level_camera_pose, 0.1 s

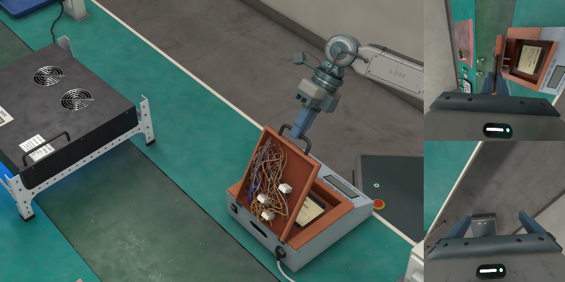R -24 1069 1928, 0 100 0, 11 0 99, 110. L 129 1074 1119, -49 78 -39, 61 63 49, 9. Camera 1394, -4 70 72, 100 6 0
R494767732500600500511500599110 L532768530451578461561563549009

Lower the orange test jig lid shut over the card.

L543779538445571456555570545007
